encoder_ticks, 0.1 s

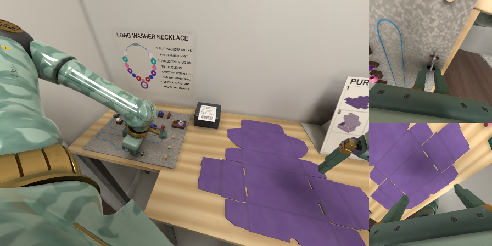R joints 116 39 -94 105 -113 113 -151, 468 -162 176, 0 0 -100, 0 -100 0, 110. L joints -22 114 3 140 106 -90 23, 278 402 24, -14 31 -94, -91 -42 0, 20. Torso joints 300. Base. Head 38 42. Camera 147 52 454, 58 46 -67, 62 -79 0
3365,2488,973,3245,765,3334,332,110,1798,3345,2088,3640,3252,1021,2304,20,300,0,0,2048,2481,2526

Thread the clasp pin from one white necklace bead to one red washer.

3366,2488,973,3245,766,3336,331,110,1792,3341,2090,3639,3246,1022,2306,20,298,0,0,2048,2481,2527
